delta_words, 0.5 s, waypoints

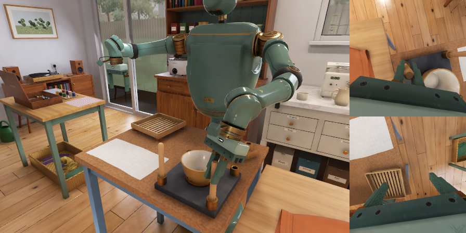R -293 246 1059, 0 100 0, -81 0 59, 110. L 97 356 462, -36 91 -20, -49 0 87, 17. Base. Camera 1334, 0 36 93, 100 1 0

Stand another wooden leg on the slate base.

R right 0 L down 4 near 1 tipaway 0 close 17 B500500500
